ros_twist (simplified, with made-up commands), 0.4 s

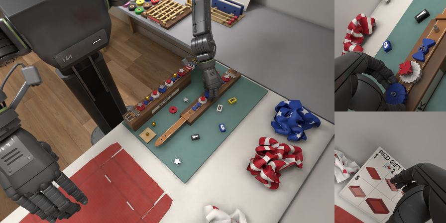R 572 -220 401, 0 0 -100, 100 0 0, 81, tips 13 -10 103, 18 89 104, 3 89 105, -11 90 102, -24 88 86. L 458 301 51, 0 0 -100, -94 33 0, 30, tips 13 -18 104, 20 -60 105, 5 -60 105, -9 -36 48, -18 -35 43. Base. Camera 772 -135 723, -46 31 -83, 67 74 -9

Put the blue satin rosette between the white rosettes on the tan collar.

right_twist: {linear: {x: 0.000, y: 0.000, z: 0.000}, angular: {x: 0.00, y: 0.00, z: 0.00}}
right_gripper: {position: 0.081}
right_thumb: {thumb_x: 0.000, thumb_y: 0.000, thumb_z: 0.000}
right_index: {index_x: 0.000, index_y: 0.000, index_z: 0.000}
right_middle: {middle_x: 0.000, middle_y: 0.000, middle_z: 0.000}
right_ring: {ring_x: 0.000, ring_y: 0.000, ring_z: 0.000}
right_little: {little_x: 0.000, little_y: 0.000, little_z: 0.000}
left_twist: {linear: {x: 0.000, y: 0.001, z: 0.000}, angular: {x: 0.00, y: 0.00, z: 0.00}}
left_gripper: {position: 0.039}
left_thumb: {thumb_x: -0.001, thumb_y: 0.020, thumb_z: 0.002}
left_index: {index_x: 0.001, index_y: -0.019, index_z: 0.001}
left_middle: {middle_x: 0.000, middle_y: -0.016, middle_z: 0.002}
left_ring: {ring_x: 0.000, ring_y: 0.000, ring_z: 0.003}
left_little: {little_x: -0.001, little_y: 0.000, little_z: 0.003}
cmd_vel: {linear: {x: 0.000, y: 0.000}, angular: {z: 0.000}}
